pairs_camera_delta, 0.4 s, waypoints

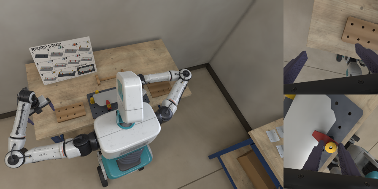R -52 31 1423, -15 48 87, 74 64 -22, 38. L -612 131 1161, -15 47 87, 70 -57 43, 128. Base. Camera 1328, 15 -48 -87

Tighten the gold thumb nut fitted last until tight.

R: position x=+0 y=+0 z=+0 rotation rx=+7.0 ry=-22.5 rz=-40.8 | L: position x=+0 y=+0 z=+0 | base forward=+0 left=+0 turn_left=+0.0
